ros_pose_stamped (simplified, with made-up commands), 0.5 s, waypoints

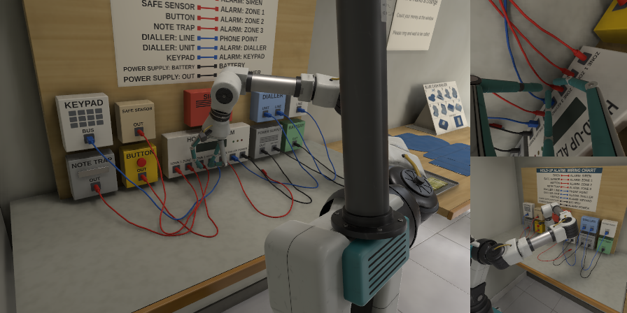R 689 -225 50, 34 -4 -94, 93 -13 34, 23, tips 0 -19 167, 15 9 197, -15 8 198. Base. Camera -79 362 495, 68 -63 -39, -66 -75 5
pose: {position: {x: 0.6891, y: -0.2246, z: 0.0503}, orientation: {x: 0.741, y: 0.648, z: 0.116, w: 0.130}}
gripper: {position: 0.0228}
thumb: {thumb_x: 0.0000, thumb_y: -0.0190, thumb_z: 0.1673}
index: {index_x: 0.0148, index_y: 0.0089, index_z: 0.1974}
middle: {middle_x: -0.0154, middle_y: 0.0079, middle_z: 0.1978}
base: {forward: 0.0000, left: 0.0000, turn_left: 0.000}

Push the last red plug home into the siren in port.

pose: {position: {x: 0.6775, y: -0.2330, z: 0.0704}, orientation: {x: 0.750, y: 0.639, z: 0.115, w: 0.131}}
gripper: {position: 0.0238}
thumb: {thumb_x: 0.0000, thumb_y: -0.0186, thumb_z: 0.1675}
index: {index_x: 0.0150, index_y: 0.0084, index_z: 0.1994}
middle: {middle_x: -0.0156, middle_y: 0.0092, middle_z: 0.1995}
base: {forward: 0.0002, left: -0.0001, turn_left: 0.000}
